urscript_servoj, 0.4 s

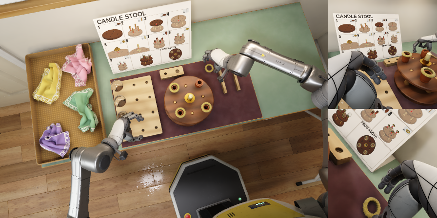R joints 68 46 -69 77 -120 50 -144, 741 -133 58, 1 1 -100, 96 27 2, 54, tips 13 16 134, 26 86 135, 7 86 135, -11 43 71. L joints 14 68 -7 107 -83 58 -161, 529 283 192, -13 -60 -79, -98 20 0, 55, tips 13 -15 134, 26 -86 135, 7 -86 136, -11 -43 71. Torso joints 689. Base. Camera 423 217 1087, 17 -6 -98, -30 -95 0
servoj([1.1849, 0.8060, -1.2033, 1.3409, -2.0960, 0.8739, -2.5070]) # right
rq_move(123) # right
set_thumb([0.013, 0.016, 0.134]) # right
set_index([0.026, 0.086, 0.135]) # right
set_middle([0.007, 0.086, 0.135]) # right
set_ring([-0.011, 0.043, 0.071]) # right
servoj([0.2437, 1.1873, -0.1176, 1.8622, -1.4419, 1.0114, -2.8049]) # left
rq_move(119) # left
set_thumb([0.013, -0.015, 0.134]) # left
set_index([0.026, -0.086, 0.135]) # left
set_middle([0.007, -0.086, 0.136]) # left
set_ring([-0.011, -0.043, 0.071]) # left
set_torso([0.689])
set_base([0.000, 0.000, 0.0000])

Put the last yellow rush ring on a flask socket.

servoj([1.1681, 0.7910, -1.2110, 1.3200, -2.1104, 0.8508, -2.5074]) # right
rq_move(124) # right
set_thumb([0.012, 0.016, 0.134]) # right
set_middle([0.007, 0.086, 0.136]) # right
set_ring([-0.011, 0.044, 0.072]) # right
set_thumb([0.012, -0.015, 0.134]) # left
set_ring([-0.011, -0.044, 0.071]) # left
set_base([0.000, 0.000, -0.0001])
